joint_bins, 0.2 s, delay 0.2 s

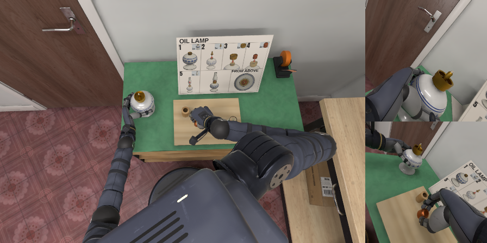R joints -33 49 -15 134 -2 -60 56, 308 -274 839, 0 0 -100, 100 -10 0, 19, tips 15 29 124, 23 63 126, 6 65 125, -10 42 56, -22 42 51. L joints 21 1 -51 54 29 10 71, 557 -131 808, 20 -94 -26, -98 -21 0, 96, tips 15 18 119, 22 -105 124, 5 -107 124, -12 -106 122, -28 -104 103. Torso joints 780. Base. Camera 132 -56 1753, 23 -18 -96, -61 -79 0

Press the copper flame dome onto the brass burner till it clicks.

169 115 113 119 144 109 110 11 128 128 128 128 128 128 128 128 128 128 128 128 128 128 128 128 128 128 127 128 129 128 248 128 128 128 128 128 128 128 128 128 128 128 128 128 128 128 129 128 128 128
